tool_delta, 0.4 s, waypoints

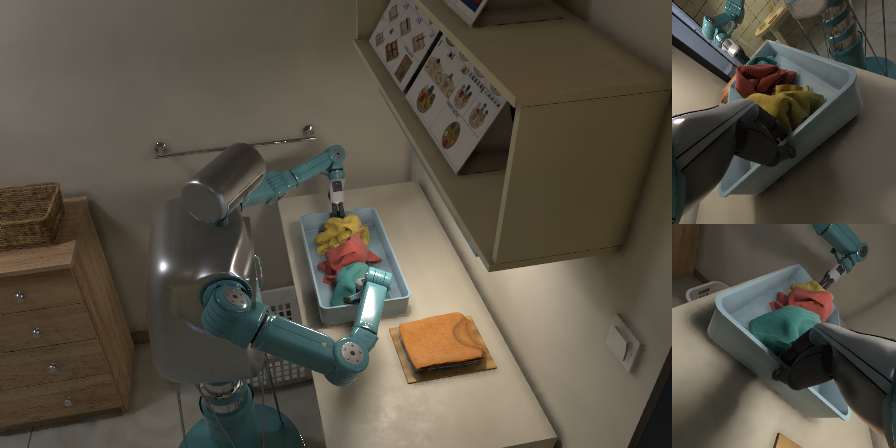R 43 1314 1336, 0 100 0, -18 0 98, 0, tips 16 43 124, 22 54 125, 7 55 125. L -39 1315 1807, 0 100 0, -17 0 98, 0, tips 15 -41 124, 22 -52 125, 1 -53 126. Base. Camera 1378, -2 60 80, 100 3 0

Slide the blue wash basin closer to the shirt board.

R524497490500500500501t504535479i498475486m498486493 L525498491500500500500t506463479i497524487m504514492 B500500500
